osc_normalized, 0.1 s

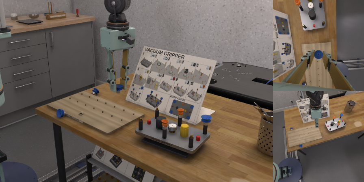R 670 348 189, -2 0 -100, -21 -98 1, 38. Base. Camera 1532 -524 650, -61 70 -37, 75 66 0

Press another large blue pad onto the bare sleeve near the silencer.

[0.136, -0.007, 0.004, 0.012, -0.001, -0.028, 0.67, 0.000, 0.000, 0.000]
